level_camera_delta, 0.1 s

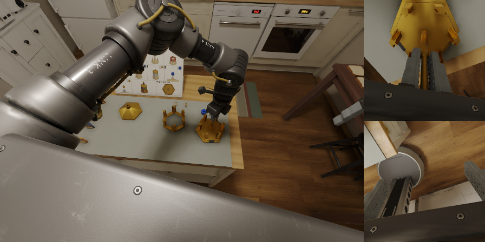R 456 318 177, 0 100 0, 97 0 -26, 110. L 150 570 360, 0 100 0, 70 0 71, 13. Base. Head 15 59. Camera 716, 0 86 51, 100 0 0

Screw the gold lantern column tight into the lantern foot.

R500500500 L500500500500555500487 B500500500 E499500
